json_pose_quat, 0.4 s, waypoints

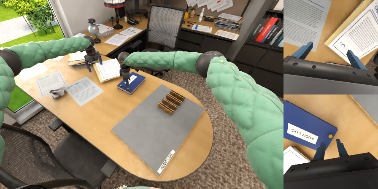R 858 140 111, 0 0 -100, -99 -15 0, 36. L 993 409 150, 0 0 -100, 85 -52 0, 110. Base. Head 2 48. Camera 148 8 783, 66 2 -75, 3 -100 0
{"right": {"position": [0.858, 0.140, 0.111], "rotation": [0.000, 0.760, -0.650, 0.001], "gripper": 0.036}, "left": {"position": [0.993, 0.409, 0.150], "rotation": [0.001, 0.872, 0.489, 0.001], "gripper": 0.110}, "base": [0.000, 0.000, 0.000], "head": [0.032, 0.836]}

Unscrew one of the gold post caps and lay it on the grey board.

{"right": {"position": [0.860, 0.138, 0.049], "rotation": [0.002, 0.749, -0.663, 0.001]}, "left": {"position": [0.993, 0.407, 0.153]}, "head": [0.032, 0.834]}
